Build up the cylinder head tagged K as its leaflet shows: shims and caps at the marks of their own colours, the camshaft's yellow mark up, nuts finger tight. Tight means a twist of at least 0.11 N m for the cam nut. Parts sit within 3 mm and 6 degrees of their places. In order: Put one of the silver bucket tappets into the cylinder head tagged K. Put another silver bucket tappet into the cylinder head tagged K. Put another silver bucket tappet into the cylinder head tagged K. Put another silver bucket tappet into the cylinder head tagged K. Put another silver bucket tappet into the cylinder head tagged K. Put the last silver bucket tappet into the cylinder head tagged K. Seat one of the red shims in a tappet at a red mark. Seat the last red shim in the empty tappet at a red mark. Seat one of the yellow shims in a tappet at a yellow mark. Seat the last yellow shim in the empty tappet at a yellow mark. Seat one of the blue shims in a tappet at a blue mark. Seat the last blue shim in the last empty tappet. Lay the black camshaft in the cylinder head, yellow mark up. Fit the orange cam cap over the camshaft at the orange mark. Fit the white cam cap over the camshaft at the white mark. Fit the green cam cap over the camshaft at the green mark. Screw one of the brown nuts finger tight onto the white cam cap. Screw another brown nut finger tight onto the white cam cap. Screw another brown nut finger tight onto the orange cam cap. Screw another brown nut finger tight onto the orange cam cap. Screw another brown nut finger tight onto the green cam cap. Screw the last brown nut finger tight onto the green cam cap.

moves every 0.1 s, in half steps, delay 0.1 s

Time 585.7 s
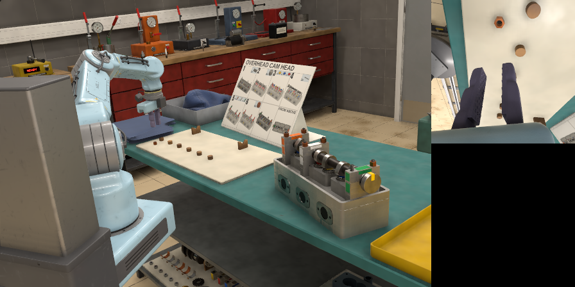C518 R431610653500600500545500589020e404544578

R485544521500468500500
R491540514500474500500
R495530509500482500500
R498520506502488501500
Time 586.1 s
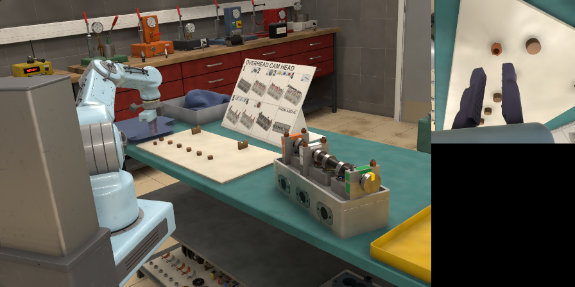C518 R429618657500600500526500596020e406551580

hold
R500504500501498498500
hold
hold
